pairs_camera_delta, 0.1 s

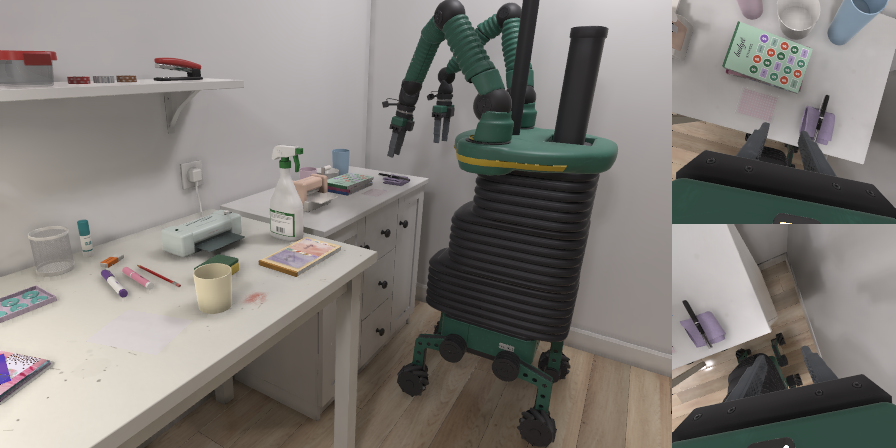R 455 -368 1977, -1 94 34, 66 -25 71, 60. L 228 -280 1786, -19 88 43, 50 -29 82, 50. Base. Camera 1241, 2 -94 -34

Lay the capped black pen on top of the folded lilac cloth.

R: position x=+0 y=+0 z=+0 | L: position x=-4 y=-2 z=-9 rotation rx=-0.5 ry=-0.1 rz=-0.2 | base forward=+0 left=+0 turn_left=+0.0
